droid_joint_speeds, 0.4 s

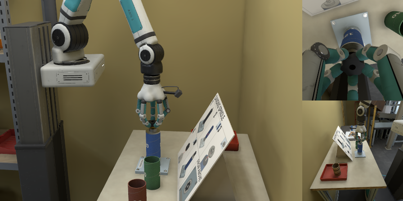R joints 32 24 131 0 25 132, 387 -205 182, 0 0 -100, -97 -26 0, 29, tips 0 -24 146, 21 -7 146, 12 18 146, -13 18 146, -23 -7 147. Torso joints 861. Camera 393 -1379 619, -1 96 -29, 100 0 -2

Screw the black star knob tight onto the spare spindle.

[-0.01, 0.00, -0.01, -0.03, 0.00, 1.41, 0.91, 0.000, 0.000, 0.000, 0.000, 0.000, 0.000, 0.000, 0.000, 0.000, -0.003, -0.004, -0.002, 0.003, -0.001, 0.000, 0.000]
